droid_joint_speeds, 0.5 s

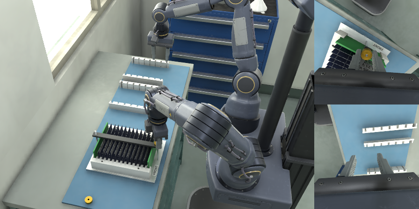R joints 9 17 2 92 -22 70 -90, 452 -328 180, 0 0 -100, 100 -1 0, 50. L joints 21 25 50 117 -41 64 -101, 363 128 124, 0 0 -100, -43 90 0, 25. Torso joints 532. Base. Camera 197 908 1058, 16 -72 -68, -98 -22 0

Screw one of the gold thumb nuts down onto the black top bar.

[0.00, 0.00, 0.00, 0.00, 0.00, 0.00, 0.00, 0.55, 0.26, 0.18, 0.38, 0.00, -0.20, 0.16, -1.64, 0.63, 0.000, 0.000, 0.000, 0.000]
